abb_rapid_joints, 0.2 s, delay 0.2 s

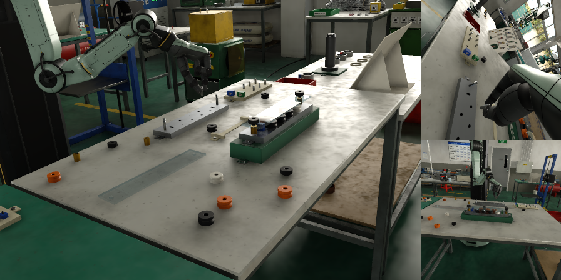R joints -36 0 122 9 -76 -38, 465 320 99, 34 -3 -94, 34 93 10, 0, tips 20 44 148, 22 65 151, 8 54 76, -13 52 67. Torso joints 655. Base. Camera 1359 -638 435, -63 69 -37, 75 65 -6
MoveAbsJ [-35.9,-0.2,121.7,9.4,-76.0,-38.2], vmax, fine, tool0;
g_MoveTo 0.0;
Set_thumb [19.5,44.5,148.0];
Set_index [21.9,65.1,150.7];
Set_middle [8.3,53.7,76.0];
Set_ring [-13.4,52.2,66.9];
Set_torso [655.3];
Set_base [0.0,0.0,0.0];

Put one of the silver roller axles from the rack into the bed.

MoveAbsJ [-23.7,-4.3,123.7,18.1,-76.3,-49.4], vmax, fine, tool0;
g_MoveTo 0.3;
Set_thumb [21.6,59.0,143.0];
Set_index [24.9,48.4,144.3];
Set_middle [8.4,53.3,76.3];
Set_ring [-13.4,52.3,66.9];
Set_base [-0.1,0.0,0.0];
